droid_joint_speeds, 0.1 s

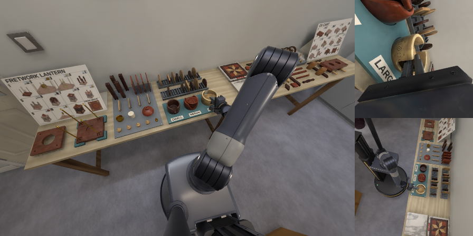R joints 44 52 111 -57 -58 -75, 509 -208 860, 92 11 -38, 38 5 93, 8. Torso joints 474. Base. Head -12 57. Camera 9 138 1486, 53 -11 -84, -20 -98 0

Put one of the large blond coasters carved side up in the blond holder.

[0.00, 0.08, -0.01, 0.04, -0.03, -0.06, 1.00, 0.000, 0.000, 0.000, 0.00, 0.00, 0.00]
